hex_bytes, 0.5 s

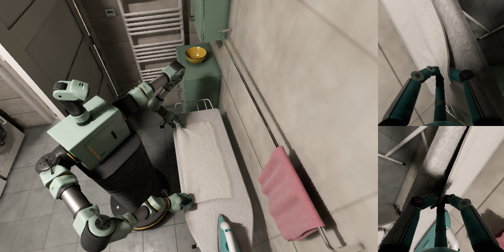R -49 1098 304, 68 68 28, 68 -73 11, 0, tips 0 -6 148, 0 9 146, -9 4 148. L -106 1097 818, 70 66 -26, -70 70 -12, 0, tips 0 8 147, 4 -7 147, -6 -6 148. Camera 2005, -4 80 60, 100 4 0

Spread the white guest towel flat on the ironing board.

7EC7ED7CA800800800CFA8005BE8ECA2C96B96E5BD95497F7F98057DF8157FE80AD03800A268F9A446B897159B6A497F
